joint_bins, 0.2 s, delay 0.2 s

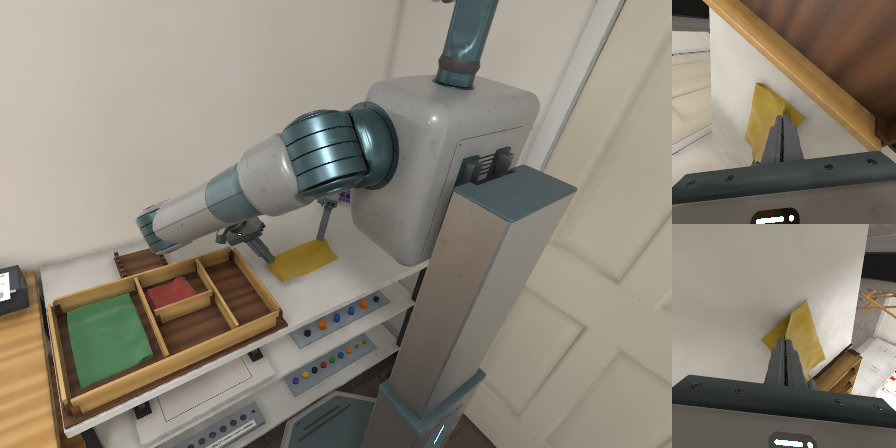R joints 45 30 -68 63 94 -78 -33, 545 -160 35, -36 48 -80, -69 44 57, 2. L joints 48 26 -79 70 96 -65 -16, 527 63 29, -32 -51 -80, 63 52 -58, 2. Torso joints 929. Base. Camera -319 550 855, 62 -56 -56, -60 -79 12

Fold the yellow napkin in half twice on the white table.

128 124 128 119 128 127 125 0 127 125 129 120 130 126 126 0 128 128 128 128
